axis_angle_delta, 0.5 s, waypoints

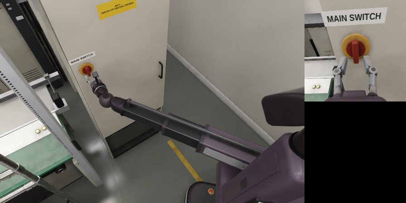R 378 920 1346, 70 71 -1, 71 -70 0, 33. Camera -275 446 2124, 57 13 -81, 20 -98 -1

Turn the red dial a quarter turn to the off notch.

position: 2.0 1.9 -0.2; gripper: 2.6
